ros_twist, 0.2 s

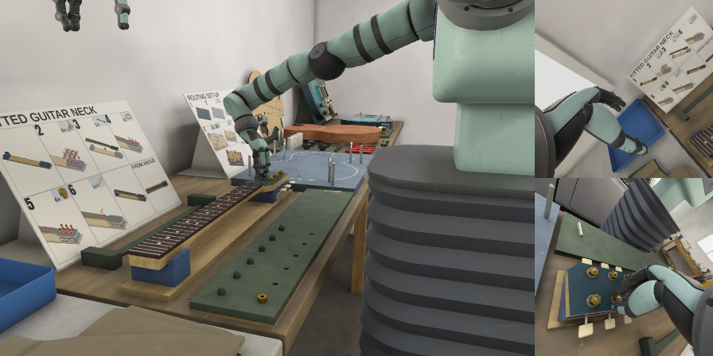R 487 -325 58, 0 0 -100, -74 67 0, 9, tips 13 28 105, 20 50 106, 5 49 105. L 501 254 389, 0 0 -100, -100 0 0, 70, tips 12 2 105, 18 -80 105, 3 -81 105. Base. Camera 77 774 329, 32 -92 -24, -94 -33 0

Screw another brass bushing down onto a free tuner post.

right_twist: {linear: {x: 0.000, y: 0.000, z: 0.000}, angular: {x: 0.00, y: 0.00, z: 0.00}}
right_gripper: {position: 0.000}
right_thumb: {thumb_x: 0.004, thumb_y: 0.029, thumb_z: -0.013}
right_index: {index_x: 0.000, index_y: -0.013, index_z: -0.006}
right_middle: {middle_x: 0.000, middle_y: -0.008, middle_z: -0.007}
left_twist: {linear: {x: 0.000, y: 0.002, z: 0.000}, angular: {x: 0.00, y: 0.00, z: 0.00}}
left_gripper: {position: 0.070}
left_thumb: {thumb_x: 0.000, thumb_y: 0.000, thumb_z: 0.000}
left_index: {index_x: 0.000, index_y: 0.000, index_z: 0.000}
left_middle: {middle_x: 0.000, middle_y: 0.000, middle_z: 0.000}
cmd_vel: {linear: {x: 0.000, y: 0.000}, angular: {z: 0.00}}
